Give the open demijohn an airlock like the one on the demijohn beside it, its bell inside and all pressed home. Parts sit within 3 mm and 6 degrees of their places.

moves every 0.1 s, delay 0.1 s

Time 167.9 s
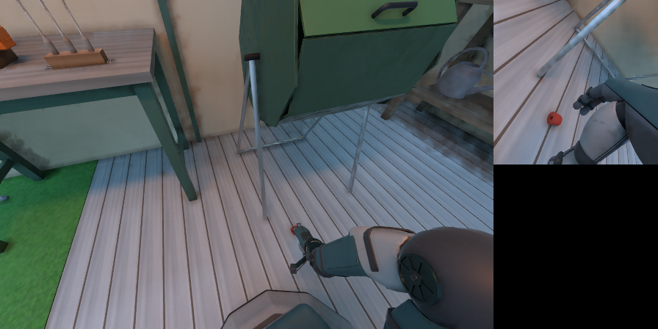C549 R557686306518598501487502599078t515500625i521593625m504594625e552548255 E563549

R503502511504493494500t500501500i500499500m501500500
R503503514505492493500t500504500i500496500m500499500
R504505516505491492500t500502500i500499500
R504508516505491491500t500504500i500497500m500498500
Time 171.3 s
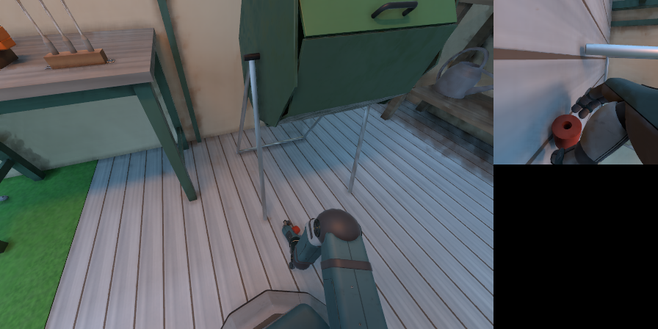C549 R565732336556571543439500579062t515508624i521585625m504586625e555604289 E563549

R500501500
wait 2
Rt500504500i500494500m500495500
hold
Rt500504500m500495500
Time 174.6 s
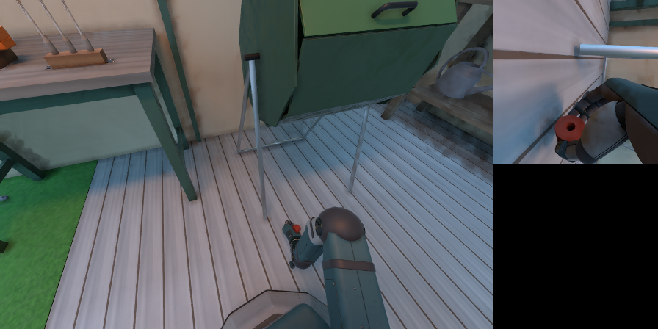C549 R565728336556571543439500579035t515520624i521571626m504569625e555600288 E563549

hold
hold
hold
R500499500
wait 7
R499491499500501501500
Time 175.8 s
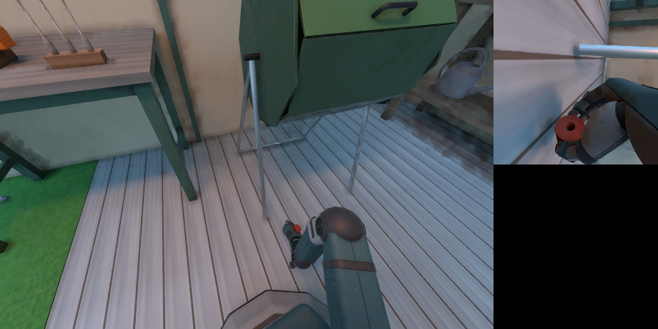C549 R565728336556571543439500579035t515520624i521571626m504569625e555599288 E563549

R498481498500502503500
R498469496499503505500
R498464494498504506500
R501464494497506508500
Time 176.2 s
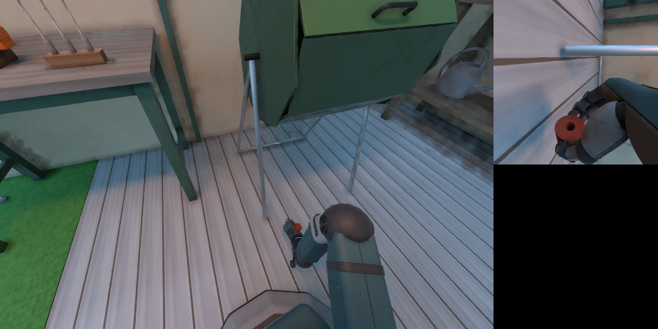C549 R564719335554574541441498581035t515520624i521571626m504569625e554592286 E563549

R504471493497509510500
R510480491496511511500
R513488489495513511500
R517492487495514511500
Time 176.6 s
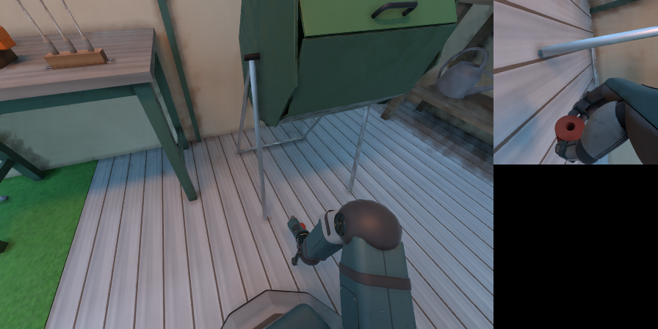C549 R566709331547583530453495588035t515520624i521570626m504569625e555578281 E563549

R519494485495514511500
R520496484496515511500t501510499i499492498
R521496483496515510500
R522497483496516510500
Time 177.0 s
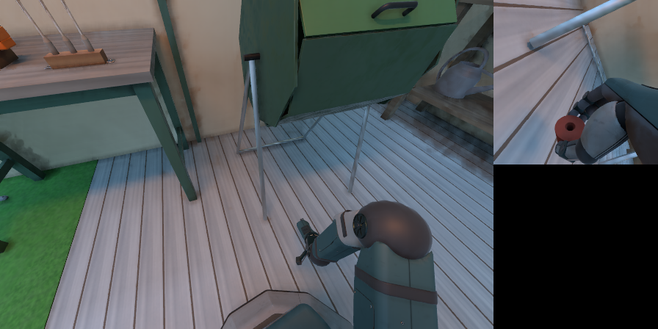C549 R572707325539590518471494595035t515520624i521570626m504569625e560572277 E563549

R523497484496516510500
R524498482497517510500
R524497481497517510500
R523497482498517509500
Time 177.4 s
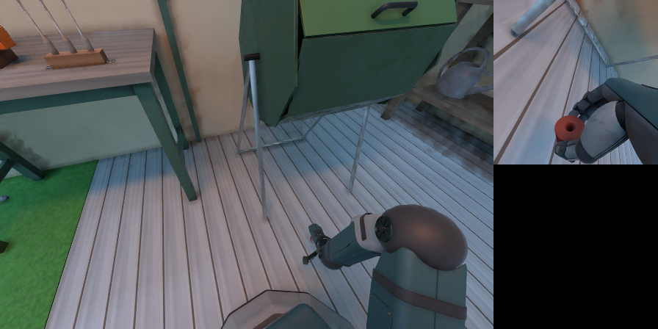C549 R581706316526596504497497600035t515519625i520570625m504569625e567569273 E563549

R523497484499518509500
R523497485500518509500
R522496485500519509500
R521495486501518509500
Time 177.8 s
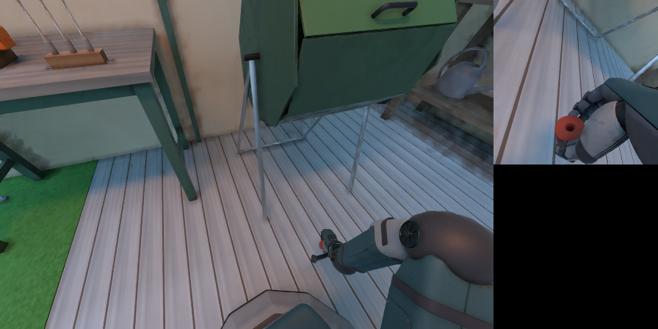C549 R588705311515599498520499598035t515519625i520570625m504569625e573566269 E563549

R521493489503519508500
R520492490504519508500
R520491490505518508500
R520489490505518507500
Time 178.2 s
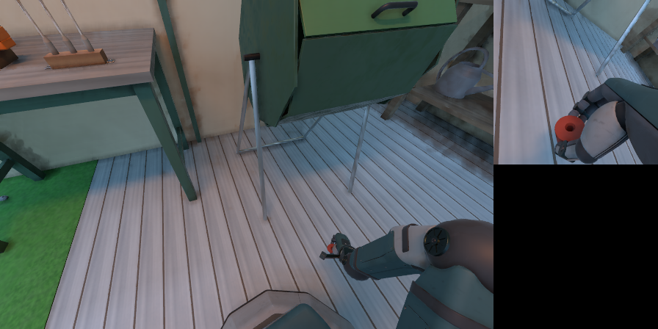C549 R597702305500600501548499588035t515519625i520570625m504569625e578563264 E563549

R521488492506518507500
R521487493507517506500
R520485494507517506500
R520484495508516506500
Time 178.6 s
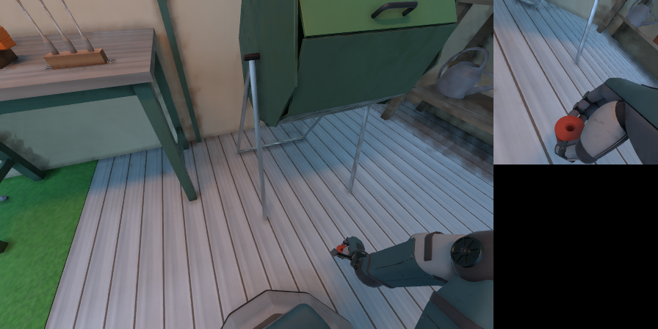C549 R604697303492599511569498573035t515519625i520570625m504569625e582560259 E563549

R520485496508516505500
R520484496509515505500
R520483496509515505500
R519482497510514504500
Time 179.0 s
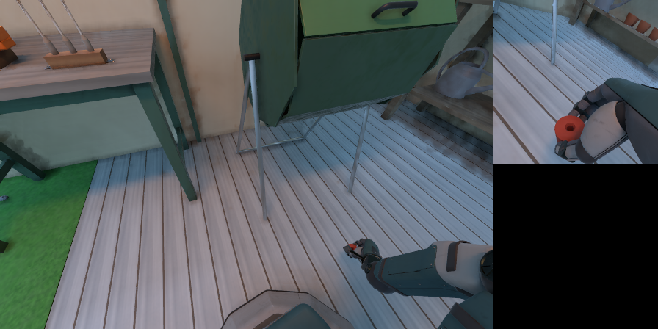C549 R612690302488596526584496555035t515519625i520570625m504569625e583557254 E563549

R519483497510514504500
R518482499510513504500
R517482500511512503500
R516482501511512503500
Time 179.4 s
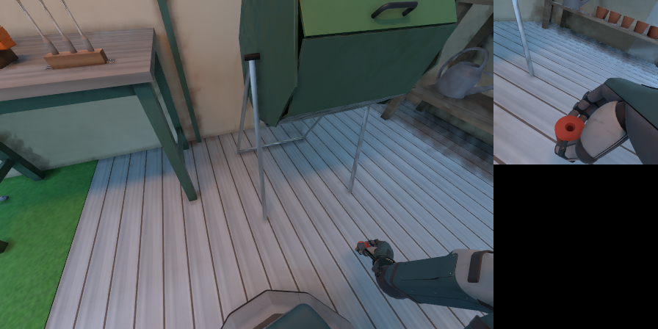C549 R619683302489590541593495536035t515519625i520570625m504569625e584554249 E563549

R516482502512511503500t500511498m500498499
R514484502511510502500
R512487502510508501500
R509490502507506501500
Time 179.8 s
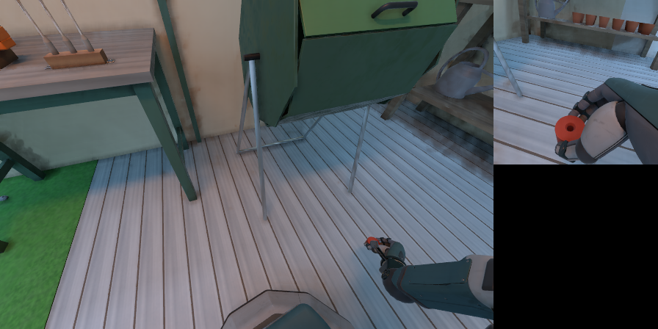C549 R625676303493583555597494523035t515519625i520570625m504569625e584552246 E563549

R507493501505504501500
R504496500
hold
hold
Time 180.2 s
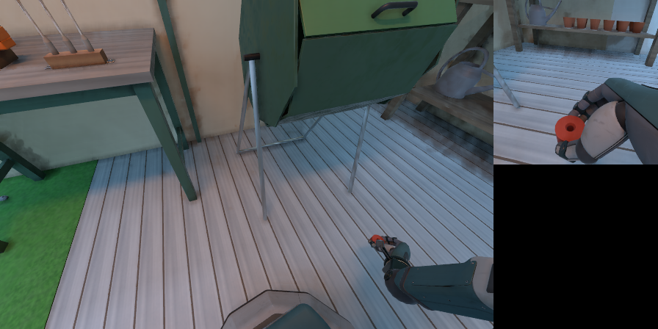C549 R628673304495578562598493516035t515519625i520570625m504569625e585551245 E563549

hold
E493501
E474501
E445502
E412503
E381505
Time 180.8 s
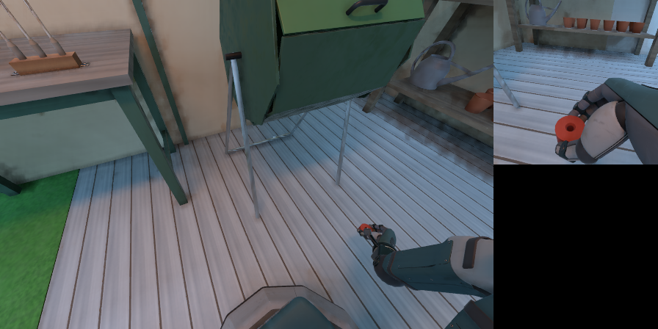C549 R618673319488578561596493528035t515519625i520570625m504569625e582551256 E556549

E357505
E343506
E339506
E345506
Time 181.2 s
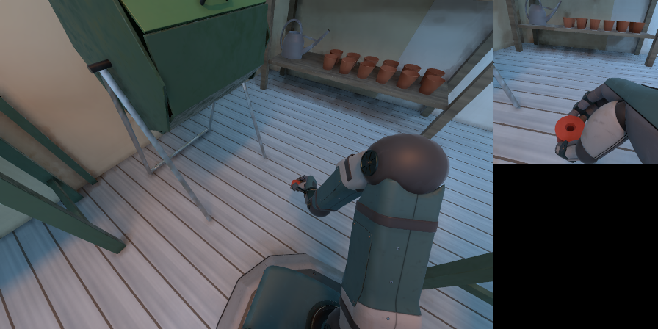C550 R549672369456578544564493576035t515519625i520570625m504569625e555551297 E522550

E360505
E385504
E418503
E453502
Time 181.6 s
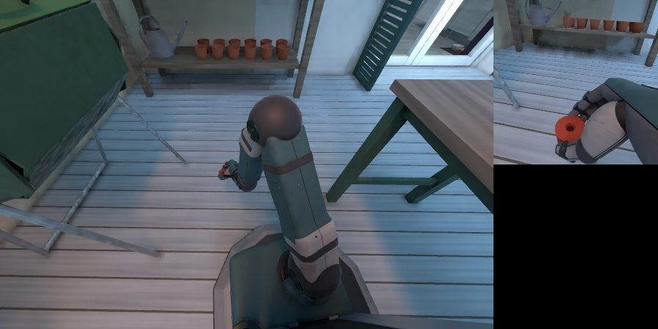C552 R473672375440578516517493598035t515519625i520570625m504569625e514551315 E492551

hold
hold
hold
hold
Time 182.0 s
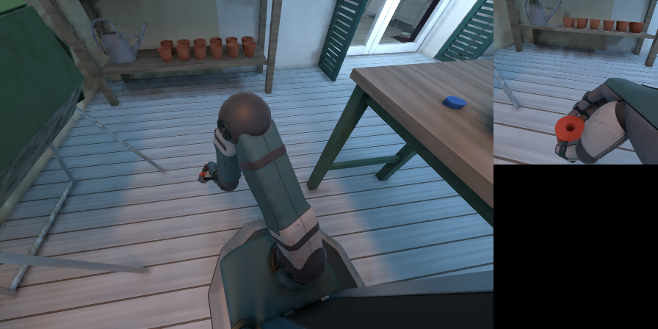C552 R450672369438578506501493600035t515519625i520570625m504569625e500550316 E483552

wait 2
R500499500
R500497500
R500494500e500495500
R500491500e499491501
R500488500e499488502
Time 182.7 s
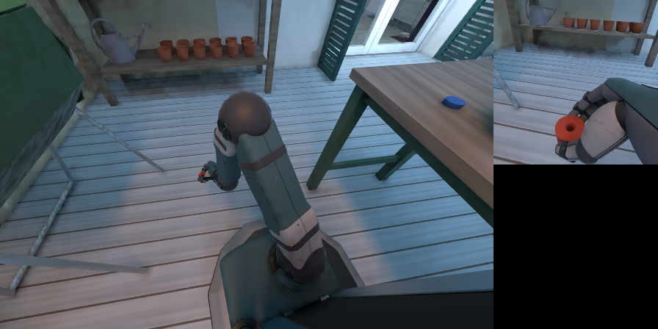C552 R450671369438578506501493600035t515519625i520570625m504569625e501550316 E483552

R500485500e499485501
R500481500e500482500
R500478500e500479499
R500475500e501477498
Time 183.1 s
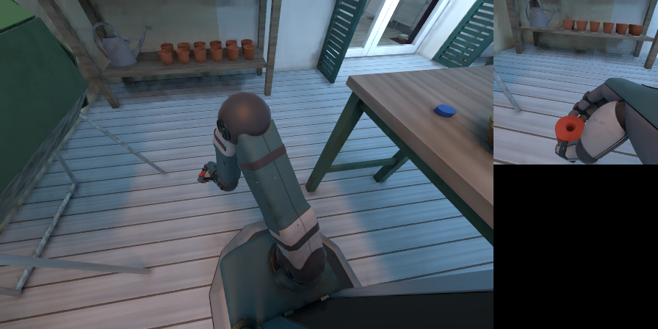C552 R450672369438578506501493600035t515519625i520570625m504569625e500550316 E483552

R500472500e503474497
R500474500e502475498
R500476500e501477499
R500479500e500479500
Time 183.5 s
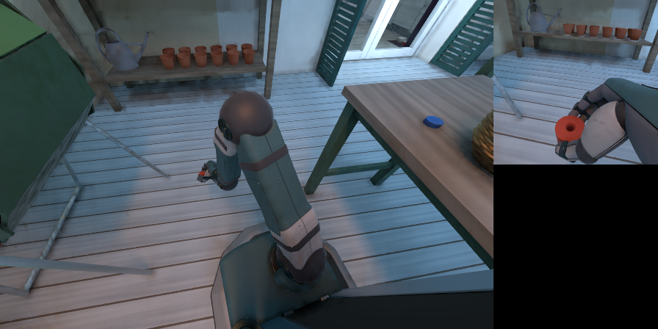C552 R450670369438578506501493600035t515519625i520570625m504569625e501549315 E483552

R500479500e500479500
R500479500e500479500
R500479500e499479501
R500479500e499479501
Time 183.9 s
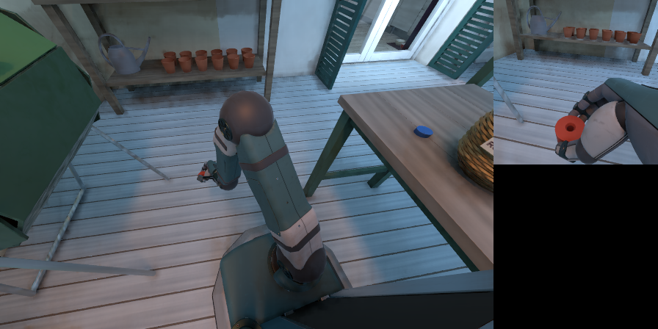C552 R450670369438578506501493600035t515519625i520570625m504569625e501549315 E483552

R500477500e500478500
R500478500e500478500
R500477500e500478500
R500478500e499479501
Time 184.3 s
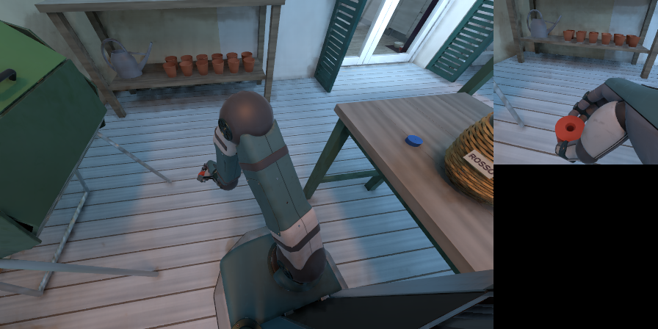C552 R450670369438578506501493600035t515519625i520570625m504569625e501549315 E483552

R500477500e500477500
R500478500e500478501
R500477500e500477500
R500476500e501477499
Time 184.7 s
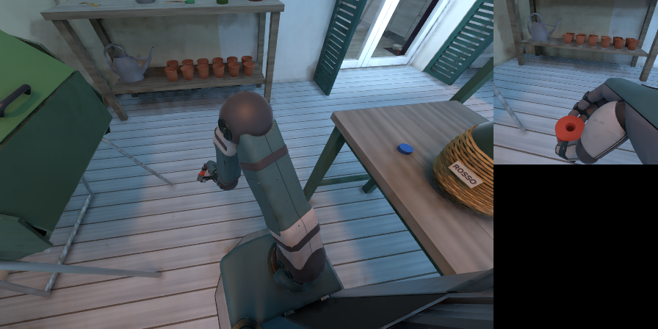C552 R450670369438578506501493600035t515519625i520570625m504569625e501549315 E483552

R500477500e501478499
R500478500e500479500
R500479500e499479501
R500477500e500478500
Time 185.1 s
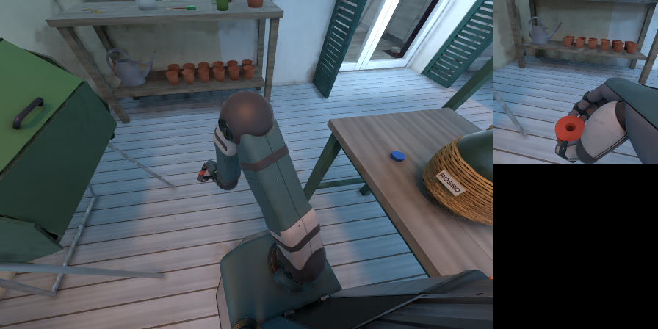C552 R450670369438578506501493600035t515519625i520570625m504569625e501549315 E483552

R500478500e500478500
R501479500e500479501
R500479500e500479501
R500477500e500478500
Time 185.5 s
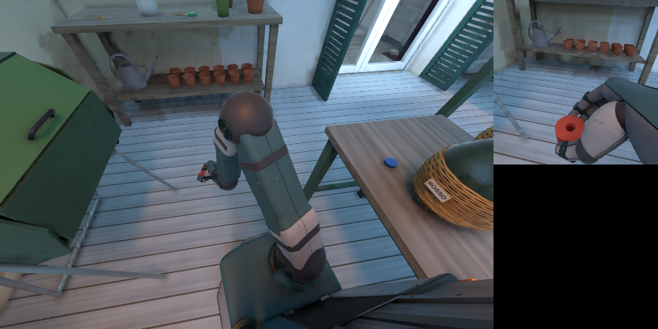C552 R450670369438578506501493600035t515519625i520570625m504569625e501549315 E483552

R500476500e500477499
R500477500e500478500
R500478500t502511498m500498500e500478500
R500479500e500479500
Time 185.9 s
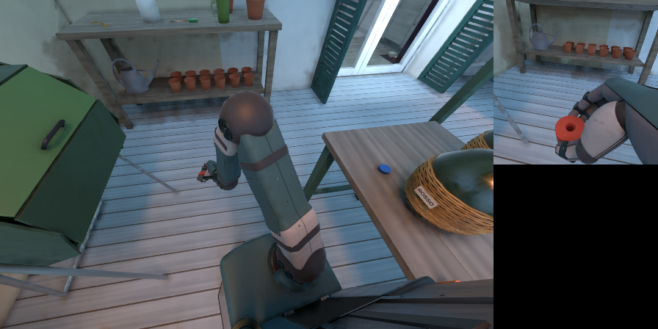C552 R450670369438578506501493600035t515519625i520570625m504569625e501549315 E483552

R500479500e500479500
R500479500e500479500
R500479500t501509499i500493499e499480501
R500479500t500507499i500494499m500499500e499479501
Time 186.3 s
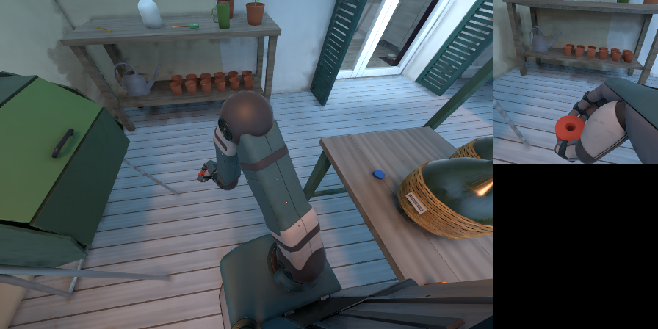C552 R450670369438578506501493600035t515519624i520570625m504569625e501548315 E483552

R500477500e500478500
R500477500e500478500
R501478500e500478501
R501480500e498480502
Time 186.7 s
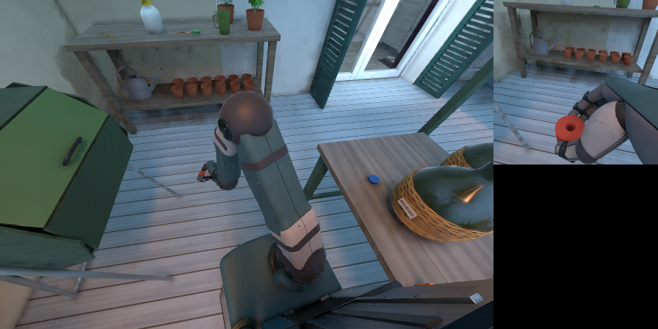C552 R450670369438578506501493600036t515519624i521570625m504570626e501549315 E483552

R500483500e497482504
R500487500e497486503
R500490500
R500493500e500494499
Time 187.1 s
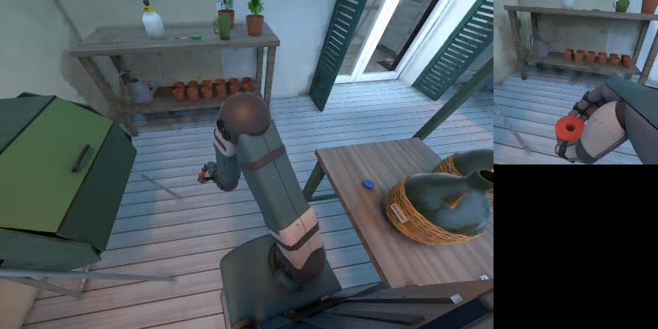C552 R450672369438578506501493600036t515519624i521570625m504570626e500551317 E483552

hold
hold
R500499500
hold
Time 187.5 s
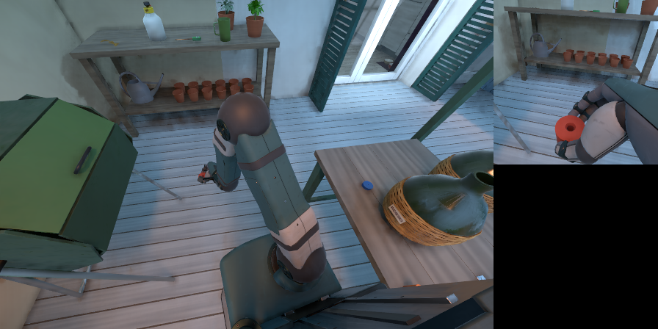C552 R450672369438578506501493600036t515519624i521570625m504570626e500551317 E483552

hold
hold
R500498500
R500495500e500496500
R500492500e499492501
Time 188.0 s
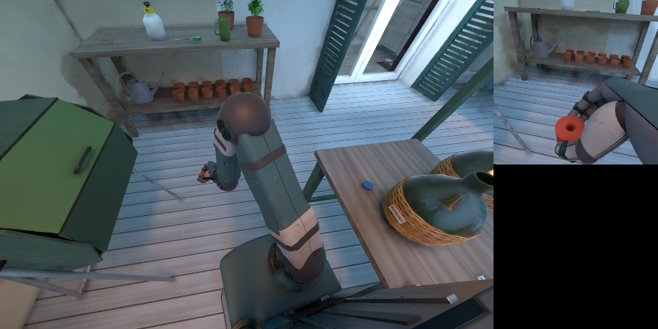C552 R450671369438578506501493600036t515519624i521570625m504570626e500550316 E483552

R500488500e499488501
R500485500e500486500
R501482500e500482500
R501479500e500479500
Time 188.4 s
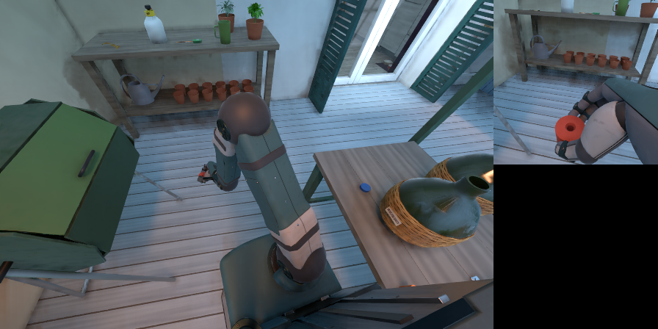C552 R450672369438578506501493600036t515519624i521570625m504570626e500550316 E483552

R500476500e501477499
R500473500e502475497
R500473500e502475497
R500475500e501476499
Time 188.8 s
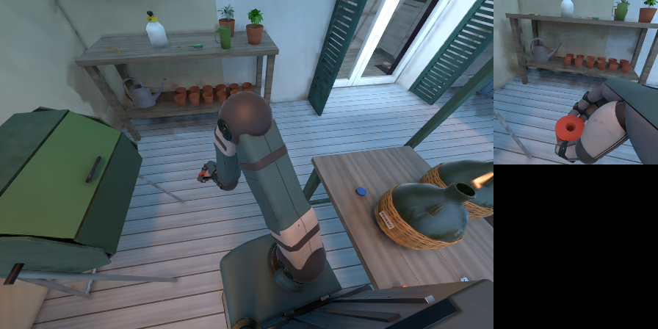C552 R450670369438578506501493600036t515519624i521570625m504570626e501551316 E483552

R500477500e500477500
R500476500e500477499
R500476500e501477499
R500479499e500479500
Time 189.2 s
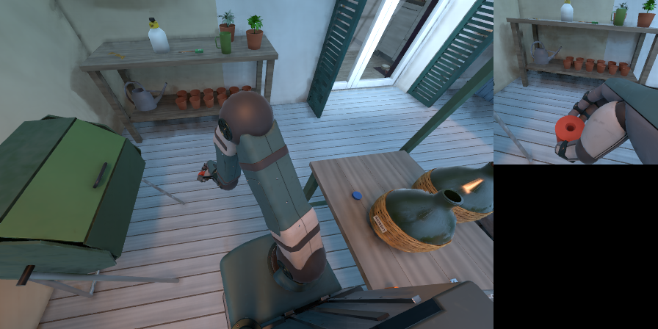C552 R450670369438578506501493600036t515519624i521570625m504570626e501550315 E483552

R500479499e500479500
R500479500e500479501
R500478500e500478500
R500478500e500479501
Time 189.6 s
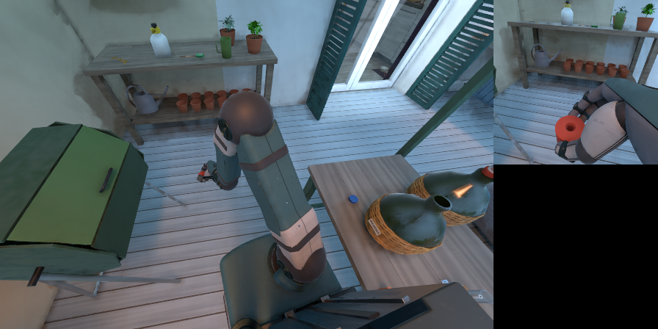C552 R450670369438578506501493600036t515519624i521570625m504570626e501550315 E483552

R501477500e500478500
R501478500e500478501
R500477500e500478500
R500477500e500478500
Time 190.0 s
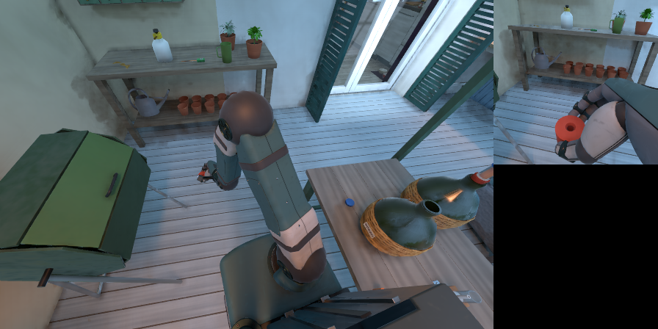C552 R450670369438578506501493600036t515519624i521570625m504570626e501549315 E483552

R500478500e499478501
R500477500e500478501
R500476500e500477499
R500477500e500477500
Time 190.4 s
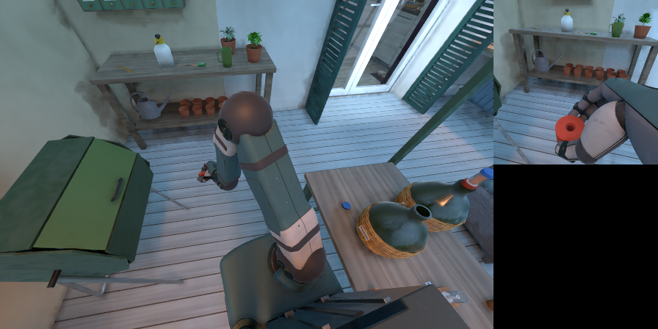C552 R450670369438578506501493600036t515519624i521570625m504570626e501550315 E483552

R500477500e500478500
R500478500e500478500
R500479500e500479501
R500478500e500479500
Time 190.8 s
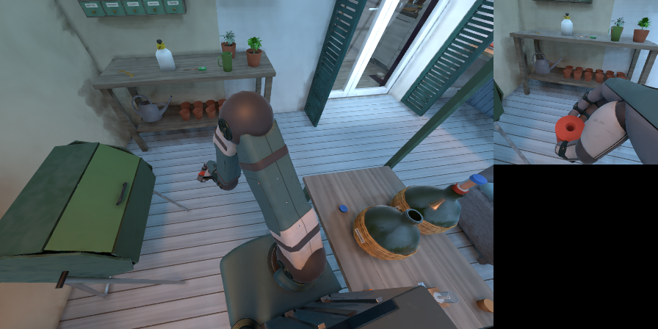C552 R450670369438578506501493600036t515519624i521570625m504570626e501550315 E483552

R500478500e500479500
R500478500e500478500
R501478500e500478500
R500478500e500478500
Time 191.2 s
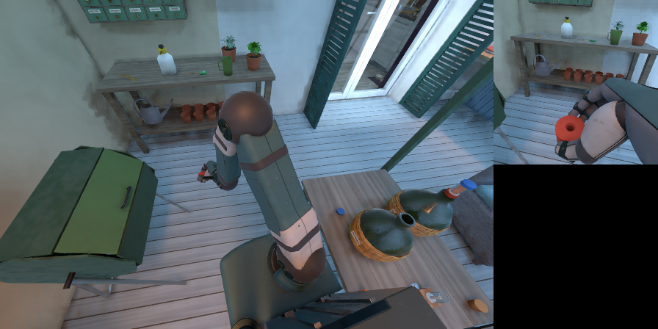C552 R450670369438578506501493600036t515519624i521570625m504570626e501550315 E483552

R500478500e500479500
R500478500e500478500
R500477500e500478500
R500478500e500478500
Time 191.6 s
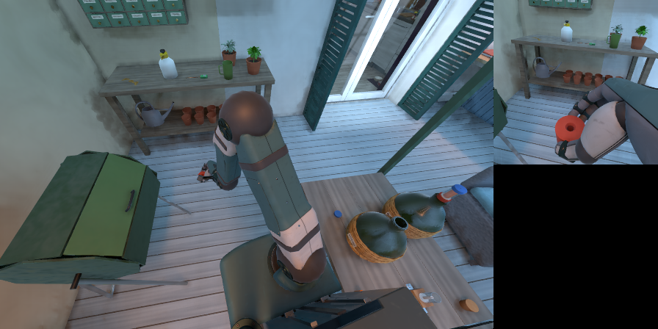C552 R450670369438578506501493600036t515519624i521570625m504570626e501550315 E483552

R500479500m501498499e500479500
R500479500e500479500
R500478500e500479500
R501478500e500478500
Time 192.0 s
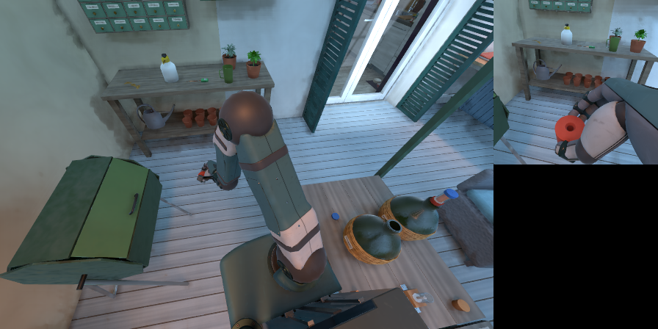C552 R450670369438578506501493600036t515519624i521570625m505569625e501550315 E483552

R501480500e499480501
R500483500e498482503
R500486500e497485504
R500489500e498489503
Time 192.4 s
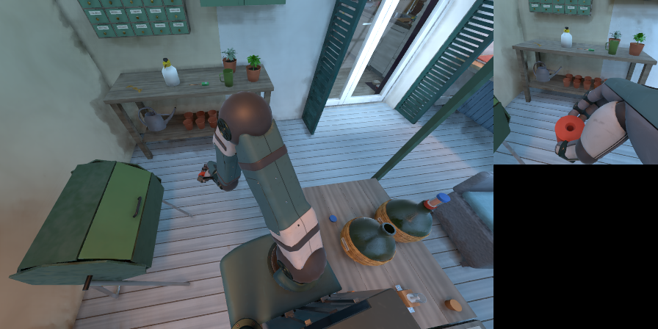C552 R450671369438578506501493600036t515519624i521570625m505569625e501550316 E483552

R500492500
hold
hold
hold
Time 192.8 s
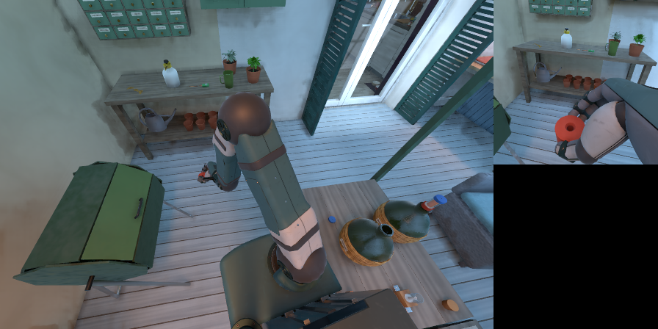C552 R450672369438578506501493600036t515519624i521570625m505569625e500550316 E483552

hold
R500498500e499498501
R500492500e499492501
R500484500e500484501
R501477500e501478499
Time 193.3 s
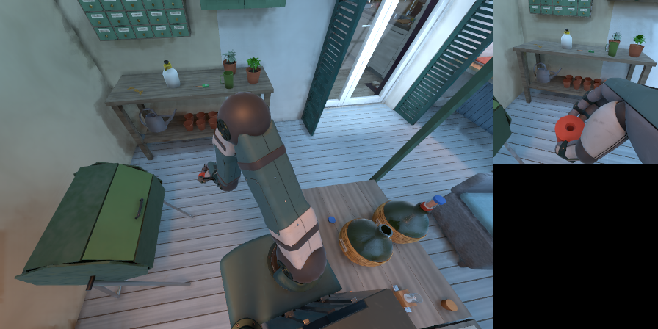C552 R450672369438578506501493600036t515519624i521570625m505569625e500550316 E483552

R501475500e501476499
R500477500e500478500
R500484500e498484502
hold
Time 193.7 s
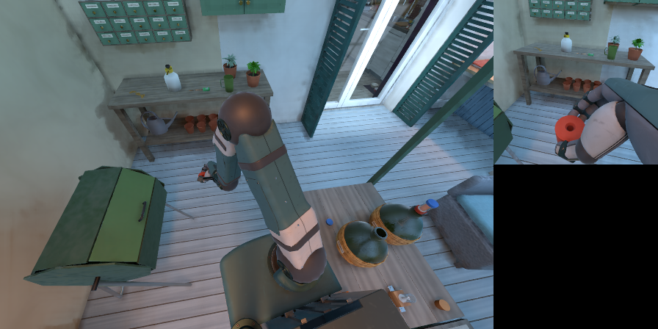C552 R450671369438578506501493600036t515519624i521570625m505569625e500551316 E483552

R500498500
hold
hold
hold
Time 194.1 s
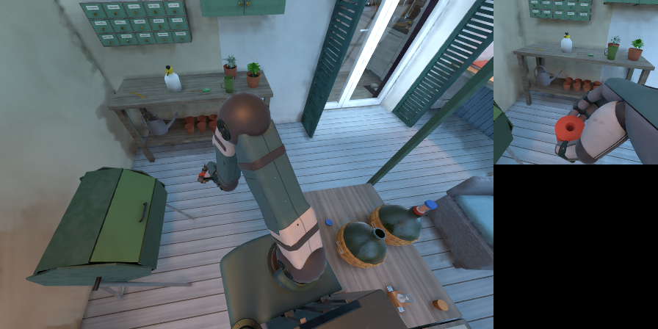C552 R450672369438578506501493600036t515519624i521570625m505569625e500550316 E483552

hold
B500500496
B500500489
B500500480
R501500501 B500500472
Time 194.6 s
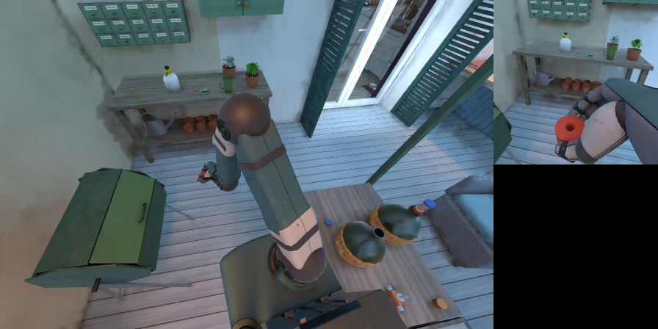C552 R450672369438578506501493600036t515519624i521570625m505569625e500550316 E483552

B500500464
B500500456
B500500450
R501499500 B500500444
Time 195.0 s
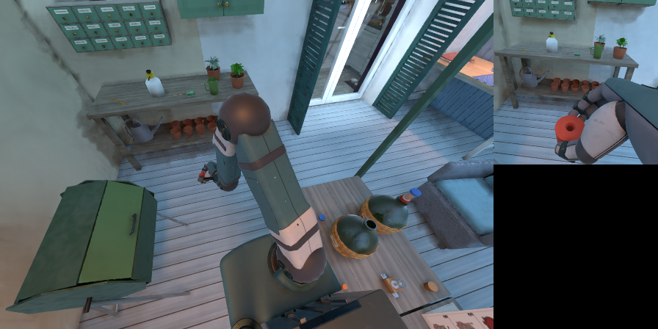C552 R450672369438578506501493600036t515519624i521570625m505569625e501550317 E483552

B500500438
B500500432
R501500501 B500500427
B500500423
